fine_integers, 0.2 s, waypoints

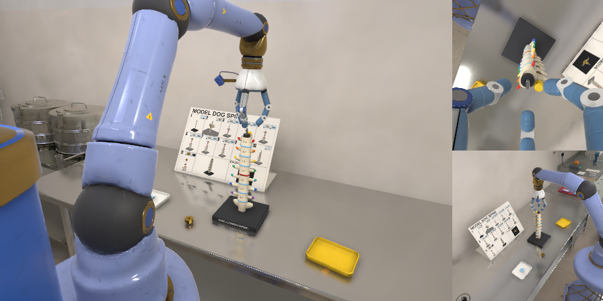R 525 -183 326, 0 -1 -100, 95 -32 0, 43, tips 0 -30 147, 25 15 146, -26 15 147. Base. Camera -270 -190 525, 93 8 -35, 10 -99 4
52498,-18333,32650,25482,18316,-71,4293,0,-2973,14691,2518,1479,14638,-2551,1475,14664,0,0,0

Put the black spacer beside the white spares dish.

52507,-18330,32027,25479,18323,-71,4310,0,-3000,14687,2529,1481,14633,-2613,1519,14671,0,0,0
